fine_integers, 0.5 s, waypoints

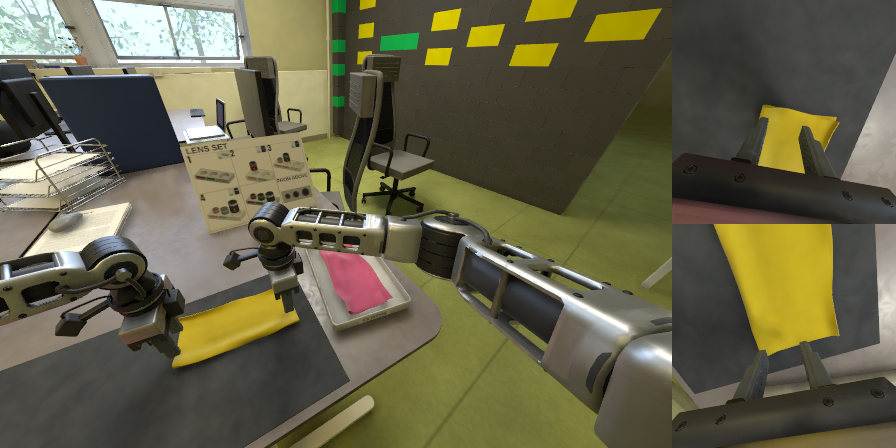R 473 -9 56, 1 0 -100, 99 12 1, 41. L 440 211 55, 0 0 -100, 99 13 0, 41. Base. Camera 124 -25 496, 78 -23 -58, -28 -96 0
47343,-921,5564,20802,23489,86,4070,44042,21059,5482,20764,23569,63,4061,0,0,0

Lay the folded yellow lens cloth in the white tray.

44717,-1235,3131,20820,23494,65,4470,41569,20779,3133,20768,23587,57,4461,3,-1,-1
